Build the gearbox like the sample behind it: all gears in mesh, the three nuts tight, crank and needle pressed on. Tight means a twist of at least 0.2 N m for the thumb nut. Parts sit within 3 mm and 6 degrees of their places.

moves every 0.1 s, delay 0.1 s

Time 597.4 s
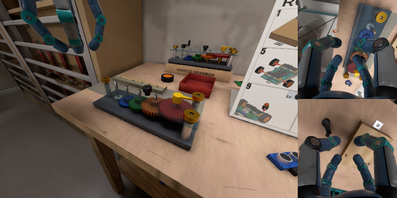C533 R691522196499600500431499572033t500476623i523500623m500523623r476500623e630448160 L472506302500600500454500589031t500522623i522500623m500478623r478500623e401452319 E526533

R522509492500489499500
R516511494500493500500
R511512497500496500500
R507514498
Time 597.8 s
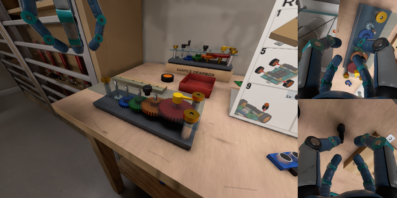C533 R699527194499600501421499562034t500476623i523500623m500523623r476500623e635456165 L472506302500600500454500589031t500522623i522500623m500478623r478500623e401452319 E526533

R505515498
R504514499
R503511499
R502509499
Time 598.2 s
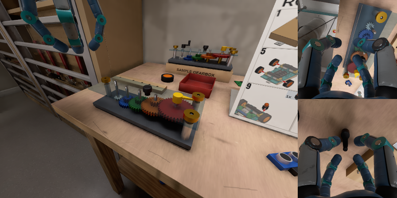C533 R702534193499600500421499561034t500476623i523500623m500523623r476500623e636461168 L472506302500600500454500589031t500522623i522500623m500478623r478500623e401452319 E526533

R501506498
R500503499
hold
hold
